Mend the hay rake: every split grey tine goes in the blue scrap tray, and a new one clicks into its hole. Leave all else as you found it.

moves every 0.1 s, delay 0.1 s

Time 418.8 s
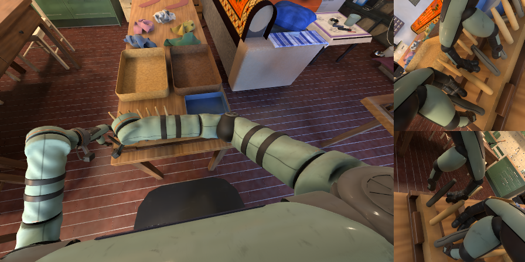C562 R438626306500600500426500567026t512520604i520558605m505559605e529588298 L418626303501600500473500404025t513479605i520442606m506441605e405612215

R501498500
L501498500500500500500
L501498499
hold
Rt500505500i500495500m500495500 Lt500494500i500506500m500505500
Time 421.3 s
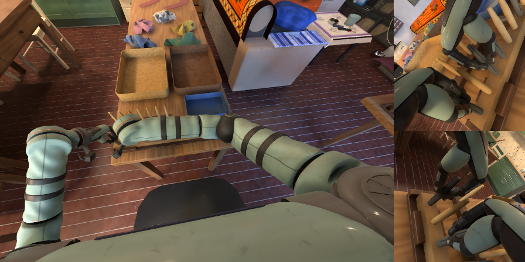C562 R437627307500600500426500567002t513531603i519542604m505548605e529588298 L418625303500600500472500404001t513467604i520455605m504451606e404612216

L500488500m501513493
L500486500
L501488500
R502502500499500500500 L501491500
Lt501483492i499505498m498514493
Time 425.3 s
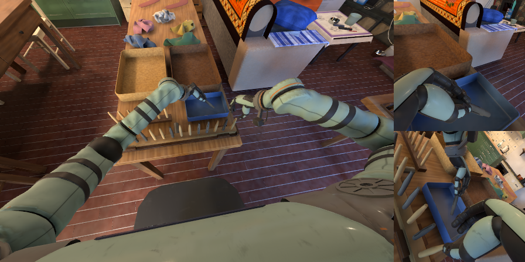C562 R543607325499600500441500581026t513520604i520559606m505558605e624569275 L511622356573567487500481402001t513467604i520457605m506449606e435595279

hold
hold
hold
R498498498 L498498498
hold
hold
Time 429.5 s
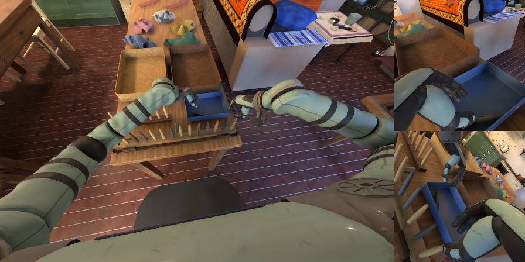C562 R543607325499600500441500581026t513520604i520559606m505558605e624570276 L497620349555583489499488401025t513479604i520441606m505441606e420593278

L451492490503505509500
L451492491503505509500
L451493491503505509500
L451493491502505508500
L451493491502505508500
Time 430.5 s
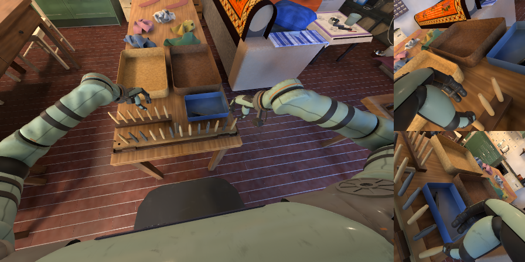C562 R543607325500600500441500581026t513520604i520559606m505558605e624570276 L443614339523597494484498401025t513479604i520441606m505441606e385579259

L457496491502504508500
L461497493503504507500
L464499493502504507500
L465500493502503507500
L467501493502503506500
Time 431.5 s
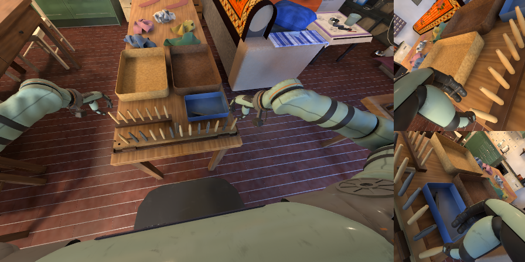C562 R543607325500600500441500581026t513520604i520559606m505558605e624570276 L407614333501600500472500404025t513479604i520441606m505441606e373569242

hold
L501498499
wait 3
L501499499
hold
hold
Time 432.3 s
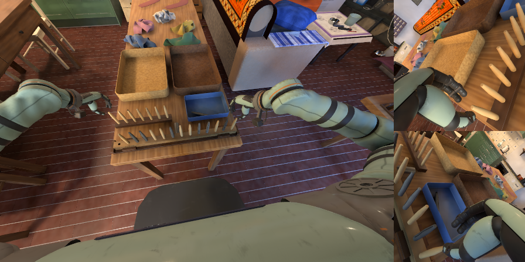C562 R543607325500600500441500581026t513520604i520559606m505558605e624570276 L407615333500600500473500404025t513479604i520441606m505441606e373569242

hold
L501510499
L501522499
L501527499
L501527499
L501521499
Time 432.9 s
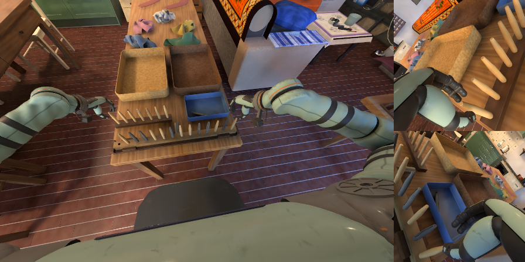C562 R543607325500600500441500581026t513520604i520559606m505558605e624570276 L407623333500600500473500404025t513479604i520441606m505441606e375573242

L500514499
L500506499
hold
hold
Lt500498501i500504500m500504500
Lt500496501i500506500m500506500
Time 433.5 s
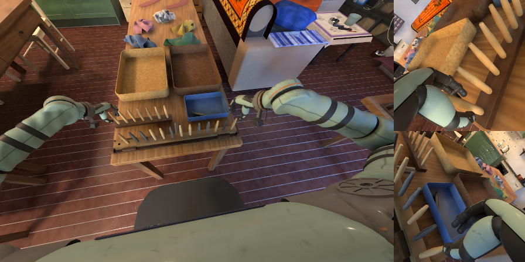C562 R543607325500600500441500581026t513520604i520559606m505558605e624570276 L407630333500600500473500404025t513479604i520441606m505441606e376577242

Lt500495500m500506499
Lt500494500i500506500m500506500
Lt500494500i500506500m500506500
Li500506500m500505500
Lt499495500i500506500m500506500
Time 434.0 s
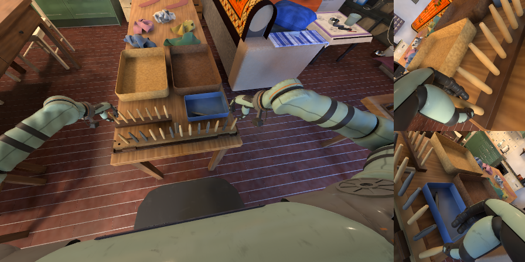C562 R543607325500600500441500581026t513520604i520559606m505558605e624570276 L407630333500600500473500404009t513472605i520450606m505450606e376577242

Lt499499499i500506499m500501499
Lt500493497i500503498m500503498
Lt502486495i499504498m500505497
R498498499 L501496499t503482493i498505497m499508496
R485499496 L501485499t502484494i498506497
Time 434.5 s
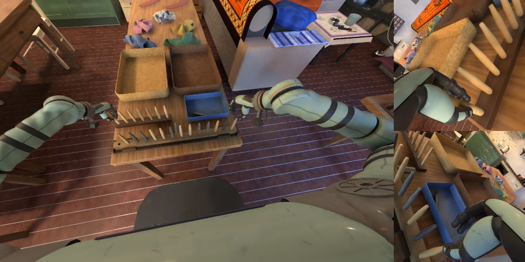C562 R543607325500600500441500581026t513520604i520559606m505558605e624570276 L407630333500600500473500404005t513470604i520454605m505452605e376577242

R469500494500498500500 L501474497i498507497
R458499492500497500500 L503472485501501500500t501486495
R451499491500497500500 L508476471
R448499490500497500500 L515484463501500500500
R447500489500497500500e450522530 L520493460501500499500e494493474
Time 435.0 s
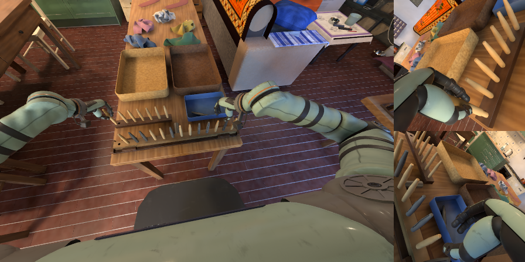C562 R523607322500600500438500578026t513520604i520559606m505558605e606581292 L410618325500600502472502404004t513469604i519453605m504452605e371568234

R447500489500497500500 L518497463501500499500
R448500490500497501500 L512500467
R449500490500497501500 L508501471500500499500
R449499490500497500500 L506500476
R449499489501497500500 L504500482
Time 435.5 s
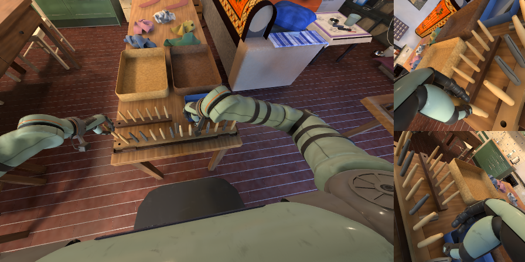C562 R496608317500600499434501575026t513520604i520559606m505558605e583587303 L417618308501600504473504404004t513469604i519453605m504452605e369565223

R449500489501497501500 L502499487500501500500
R450500490500497501500
R450500491500497501500 L501499498500500500500
R450501491
R450501491500498501500 L501498499
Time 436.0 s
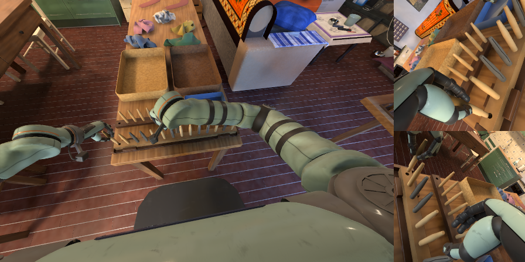C562 R465609311501600500430501571026t513520604i520559606m505558605e548587306 L418619303501600504472504404004t513469604i519453605m504452605e369563219

R450500492500497502500
R452500492500497502500
R462500494500498501500
R474500496500498501500
R488500499500499502500
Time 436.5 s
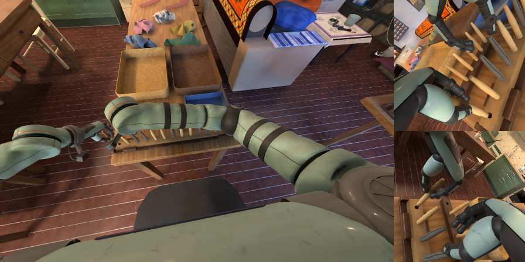C562 R441610307502600500427501568026t513520604i520559606m505558605e530583302 L418619303501600504472504404004t513469604i519453605m504452605e369563219

R498499500
hold
hold
hold
hold
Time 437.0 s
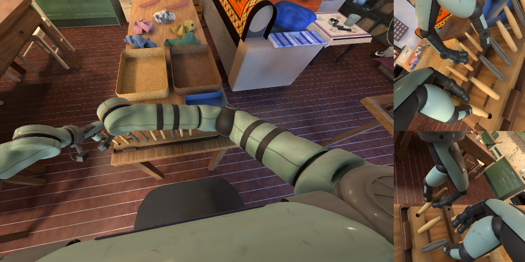C562 R438611306500600500426500567026t513520604i520559606m505558605e527582301 L418618303501600504472504404004t513469604i519453605m504452605e369563219

R502499500
R503499501
hold
Lt500487495i499508497
R501498499
hold
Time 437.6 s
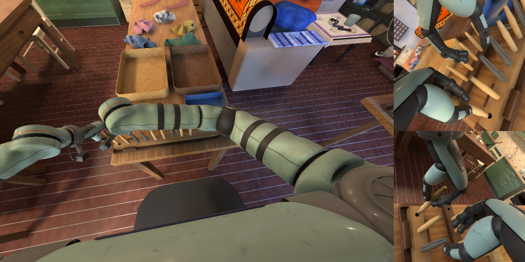C562 R438611307500600500426500567026t513520604i520559606m505558605e528583301 L418618303501600504472504404003t513469604i520454605m504452605e369563219

L502502499
L503508499501500501500
L502510499502500501500
L501506499
L501502499
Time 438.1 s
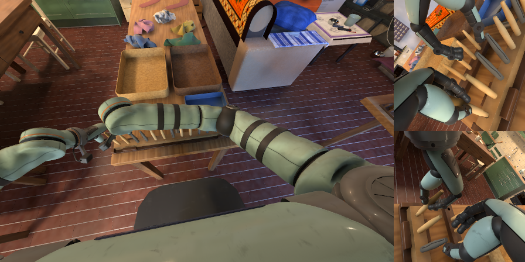C562 R438611307500600500426500567026t513520604i520559606m505558605e528582301 L418622303500600505472505404003t513469604i520455605m504452605e370567219

hold
hold
hold
Lm501509496
hold
L502498499
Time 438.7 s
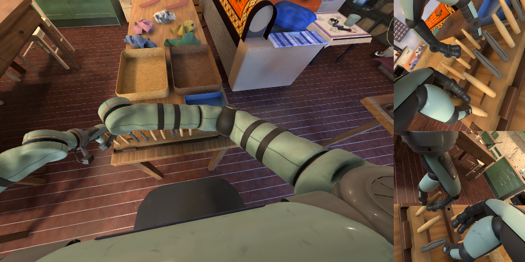C562 R438611307500600500426500567026t513520604i520559606m505558605e528582301 L418623303500600505472505404003t513469604i520455605m505452605e370567219

hold
hold
hold
R501510499 L501504499
R502523499 L501509499
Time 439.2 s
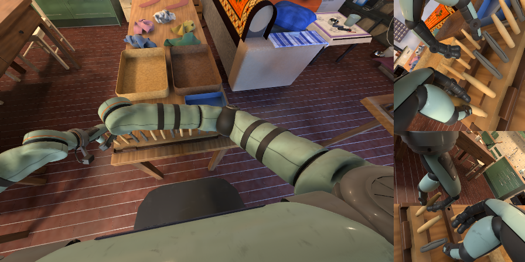C562 R438611307500600500426500567026t513520604i520559606m505558605e528583301 L419623303500600506472505404003t513469604i520455605m506452606e371568218

R502528499 L501510499
R501527499 L501509499
R501521499 L501506499
R501514499 L501503499t502486495i498504498
L501499499
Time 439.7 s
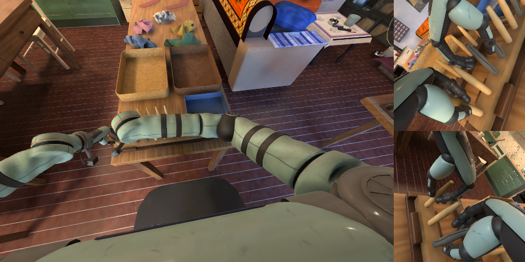C562 R438625307500600500426500567026t513520604i520559606m505558605e529588298 L418627303500600506472506404003t512469604i520456604m506451605e371571219

R500500500 L501495499
R501499500 L501495499
hold
hold
hold
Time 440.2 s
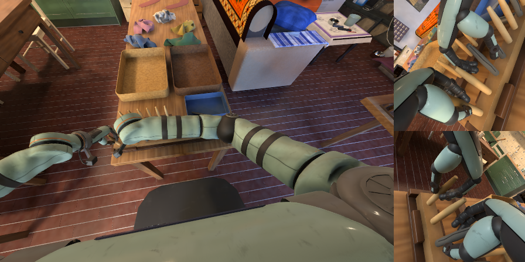C562 R438627307500600500426500567026t513520604i520559606m505558605e530588298 L419626303500600505472505404004t512470604i520455604m506451606e371570218

hold
Rt500502501i500496500m500497500 Lt503483494i499507498m498511494
Rt500504501i500494500m500495500 Lt503481493m498512493
R501498499t500505500i500493500m500495500 Li498508497m499513493
Rt500506500i500493500m500495500
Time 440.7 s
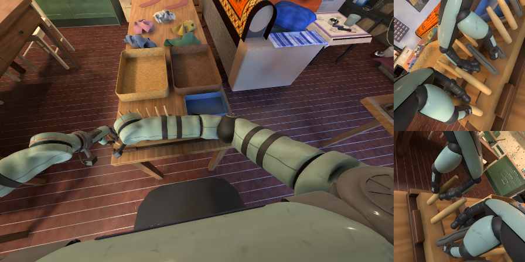C562 R438627307500600500426500567020t513522605i520554606m505555605e530588298 L419626303500600505472505404002t513469604i520455605m504452605e371570218

Rt500506500i500493500m500495500
Rt500505500i500493500m500495500
Rt500502500i500493500m500495500
Rt500500499i500494499m500495500
Ri499498499m500495500 Lt503480492
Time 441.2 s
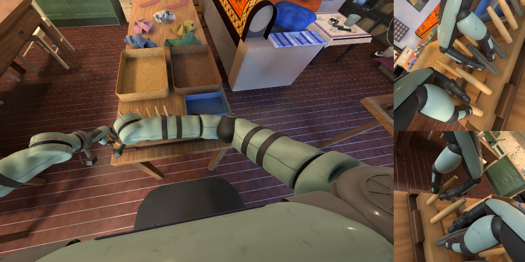C562 R438626307500600500426500567007t513527605i521546607m505548606e530588298 L419626303500600505472505404003t513469604i520455605m506452605e371570218

R501501499t500506499i499495499m500498499 L501501499
R502503499t501515496i498492497m500496497 L501505499
R502500498t502519494i497490496m500495496 L501504499
R502497499t502519493i497490496m499493496
R501495500t502515495m499492496
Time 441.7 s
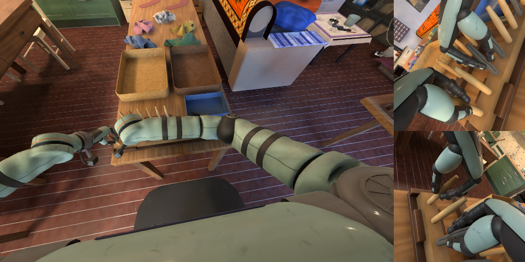C562 R438627307500600500426500567004t513530604i521545606m506547605e529589298 L418627303500600506472506404003t513469604i520455605m506452605e371571219

R501493500t502515495m499491496 L501503499
R501491500t502517494i496489496m500490495
R500489500t503519492i496489495m500489494
R500488499t503519492i495487495
R501489499t503516494i496489496m499490495
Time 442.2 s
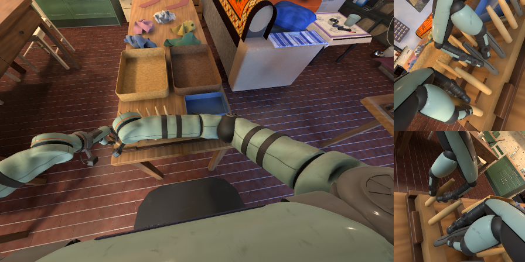C562 R438624307500600500426500567002t512531604i522543606m505547605e529588298 L418627303500600506472506404003t513470604i520456605m506452605e371571218

R501490499t502513495i496490496m499492496
R501489499
Rt503514495i497492497
R500497500i497494497
hold
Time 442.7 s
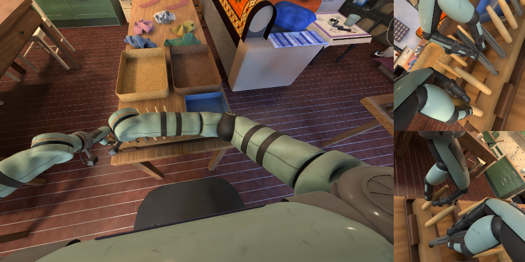C562 R438620307500600500426500567002t511529604i521542606m504546605e529587299 L418627303500600506472506404003t513470604i520456605m506452605e371571219

Lt504480492i499506498
R502497502 Lt503485494i499504498m498509495
R504492512499500502500t504512496m501494497 L501502499t501495498i499502499m499503498
R509487525497501505500t504511497i498492497 L501500499t500501500i499500500m501500500
R518489535494502508500t503510497e526496515 L501498500t500501500i500499500m501499500
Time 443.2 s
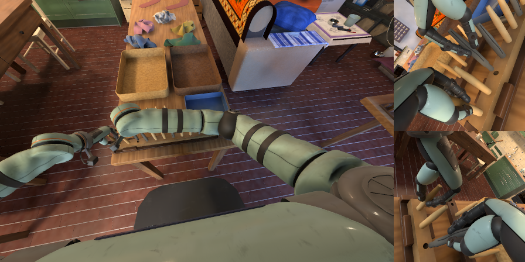C562 R439618311498600498426499567003t512530604i520544606m504547605e530586300 L419627303500600506472506404004t513470604i520455605m505452605e371571219

R528494539491503511500m500494497 L501495499t500502500i500498500m501498500
R541496531490504513500t502509497 L501484499t500502500i500498500m500497500
R550496520490505514500t502511497i497491497m500493497 L501471499t500505500i500493500m500494500
R554498514489505514500t503512496i497490496m500493496 L502462499499500500500t499509500i500488500m499492500
R555499512488504514500t503513496m500492496 L502459501t499507500i500490500
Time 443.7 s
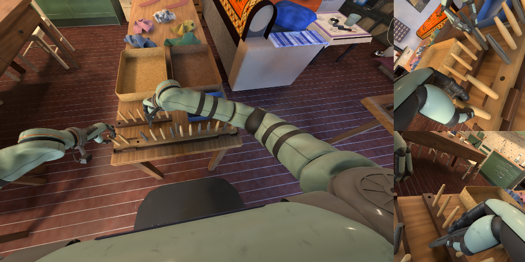C562 R461615327472594480433496574003t513530604i521544606m505547605e560591304 L419616303500600505472505404018t513477605i520447605m506445605e369561219

R554501513488504514500 L500469515498500500500t500503500i500495500
R552503516488504514500 L499484530498500500500
R550506519488504514500 L500498540498500500500
R549508522488505513500 L500507544
R547511525489505514500 L500510543499501501500
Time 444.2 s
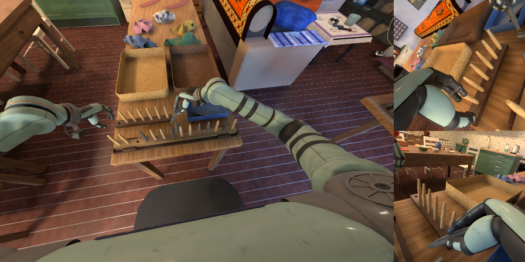C562 R488617337447577464440496580003t513530605i521543606m505547605e587594295 L418610319501600501472502404026t513480605i520442605m506441605e371564234

R545513526489504514500e517507483 L500510540
R545515528489504514500e506510486 L501509531500500501500
R543516529489505514500 L501507521
R537514525490504512500 L500504510
R529511520492503510500
